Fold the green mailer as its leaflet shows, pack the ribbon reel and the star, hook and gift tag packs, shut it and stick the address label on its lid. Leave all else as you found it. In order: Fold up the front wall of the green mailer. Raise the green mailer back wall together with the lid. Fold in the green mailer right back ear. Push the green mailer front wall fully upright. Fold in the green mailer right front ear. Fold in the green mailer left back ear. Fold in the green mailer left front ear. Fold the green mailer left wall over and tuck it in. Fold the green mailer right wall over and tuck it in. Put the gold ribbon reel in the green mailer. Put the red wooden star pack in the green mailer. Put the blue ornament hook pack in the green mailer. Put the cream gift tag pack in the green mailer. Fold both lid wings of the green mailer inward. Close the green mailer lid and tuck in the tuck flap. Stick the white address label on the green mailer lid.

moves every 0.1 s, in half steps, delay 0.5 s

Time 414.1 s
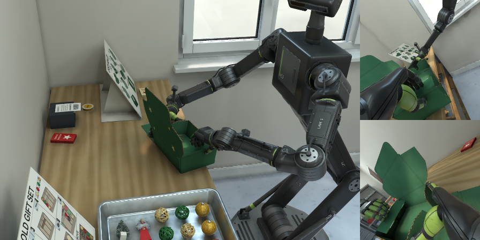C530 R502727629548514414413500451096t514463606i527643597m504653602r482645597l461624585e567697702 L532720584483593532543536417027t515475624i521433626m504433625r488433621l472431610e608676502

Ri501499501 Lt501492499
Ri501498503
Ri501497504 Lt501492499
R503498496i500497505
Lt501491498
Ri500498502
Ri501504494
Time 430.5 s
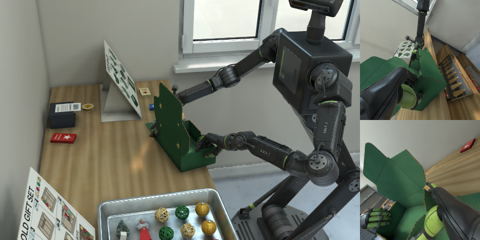C530 R502726630548514413412500452096t514464607i527643597m504627621r482645597l461624585e567697702 L534727581448585505539529413003t512457620i520440625m503438625r487425622l471441610e617682502

hold
hold
L503546492500498482500
L504548491502498481500
L504550491502498481500
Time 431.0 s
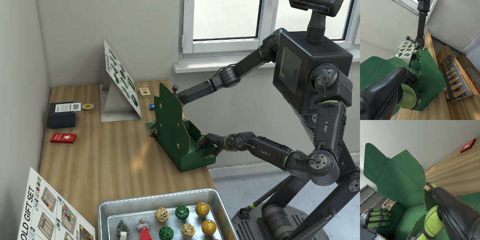C530 R502726630548514413412500452096t514464607i527643597m504628621r482645597l461624585e567697702 L534728581448585506539530413003t512457620i520440625m503438625r487425622l471440610e617681502

L504552491501498479500
L504554491500498478500
L504556491500496478500
L504556491501496479500
L504556491501498479500l503503500
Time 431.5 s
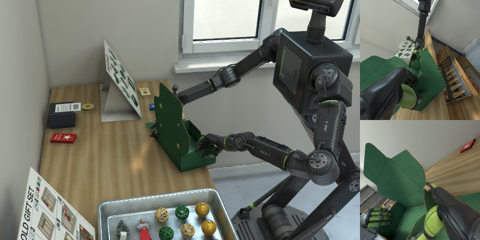C530 R502726630548514413412499452096t514464607i527643597m504628621r482645597l461624585e567697702 L534728581449586507539530413003t511457620i520440625m503438625r487425622l471439610e617681502

hold
hold
L504552491
L504548494497498481500
